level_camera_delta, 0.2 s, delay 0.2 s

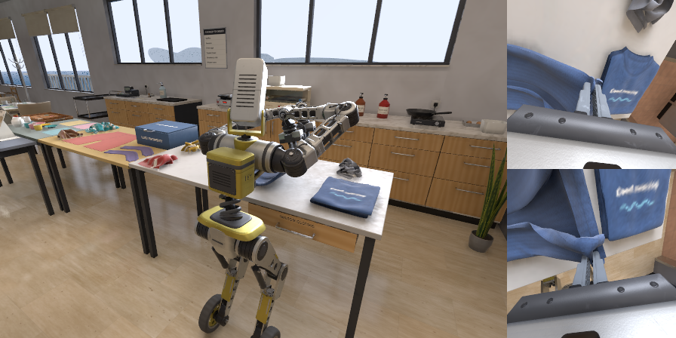R 208 409 1204, 24 96 -13, 84 -28 -48, 7. L 309 409 1396, 24 96 -13, 83 -27 -48, 7. Base. Camera 1448, 0 37 93, 100 -1 0

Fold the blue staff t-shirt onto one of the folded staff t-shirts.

R494445503493500489501 L494445503493500489495 B500500500
